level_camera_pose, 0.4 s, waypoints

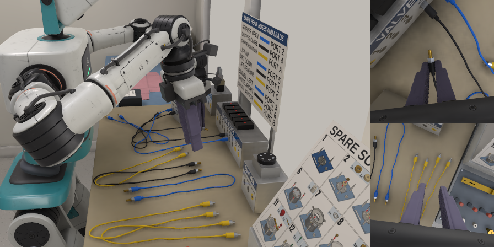R 21 395 730, 18 98 8, 39 0 -92, 27. L 61 609 1247, 7 100 -3, -46 1 -89, 12. Base. Camera 1497, 0 43 90, 100 -1 0
R505599432518598508539500408027 L515652562507600497454501411012 B500500500

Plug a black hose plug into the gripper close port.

R505599433 L520635580509600500500500400000
